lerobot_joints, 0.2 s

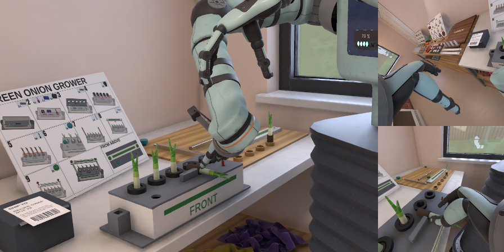R joints 90 17 -114 82 -124 131 19, 381 -161 108, 33 -62 -72, -88 -47 0, 15, tips 13 20 105, 13 59 106, 6 36 62. L joints 71 48 -43 119 103 -131 119, 457 116 334, 0 0 -100, -100 0 0, 81, tips 13 10 103, 18 -89 104, 3 -90 105. Torso joints 362. Base. Camera 753 667 421, -36 -90 -25, -92 38 -5
{"right_j1.pos": 89.9, "right_j2.pos": 16.7, "right_j3.pos": -113.9, "right_j4.pos": 81.7, "right_j5.pos": -124.3, "right_j6.pos": 130.7, "right_j7.pos": 18.6, "right_grip.pos": 19, "right_thumb_x.pos": 12.7, "right_thumb_y.pos": 19.8, "right_thumb_z.pos": 104.7, "right_index_x.pos": 12.7, "right_index_y.pos": 59.2, "right_index_z.pos": 105.7, "right_middle_x.pos": 5.6, "right_middle_y.pos": 36.1, "right_middle_z.pos": 62.2, "left_j1.pos": 70.7, "left_j2.pos": 47.6, "left_j3.pos": -43.1, "left_j4.pos": 119.3, "left_j5.pos": 102.7, "left_j6.pos": -131.0, "left_j7.pos": 118.6, "left_grip.pos": 100, "left_thumb_x.pos": 12.7, "left_thumb_y.pos": 10.3, "left_thumb_z.pos": 103.3, "left_index_x.pos": 17.8, "left_index_y.pos": -89.0, "left_index_z.pos": 104.3, "left_middle_x.pos": 3.5, "left_middle_y.pos": -89.5, "left_middle_z.pos": 105.2, "t1.pos": 361.9, "forward.pos": 0.0, "left.pos": 0.0, "turn_left.pos": 0.0}

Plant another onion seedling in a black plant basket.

{"right_j1.pos": 88.1, "right_j2.pos": 15.9, "right_j3.pos": -114.2, "right_j4.pos": 80.4, "right_j5.pos": -124.9, "right_j6.pos": 128.7, "right_j7.pos": 18.2, "right_grip.pos": 19, "right_thumb_x.pos": 12.7, "right_thumb_y.pos": 19.8, "right_thumb_z.pos": 104.7, "right_index_x.pos": 12.6, "right_index_y.pos": 59.0, "right_index_z.pos": 105.7, "right_middle_x.pos": 5.5, "right_middle_y.pos": 36.1, "right_middle_z.pos": 62.3, "left_j1.pos": 70.7, "left_j2.pos": 47.6, "left_j3.pos": -43.1, "left_j4.pos": 119.3, "left_j5.pos": 102.7, "left_j6.pos": -131.0, "left_j7.pos": 118.6, "left_grip.pos": 100, "left_thumb_x.pos": 12.7, "left_thumb_y.pos": 10.3, "left_thumb_z.pos": 103.3, "left_index_x.pos": 17.8, "left_index_y.pos": -89.0, "left_index_z.pos": 104.3, "left_middle_x.pos": 3.5, "left_middle_y.pos": -89.5, "left_middle_z.pos": 105.2, "t1.pos": 361.9, "forward.pos": 0.0, "left.pos": 0.0, "turn_left.pos": 0.0}
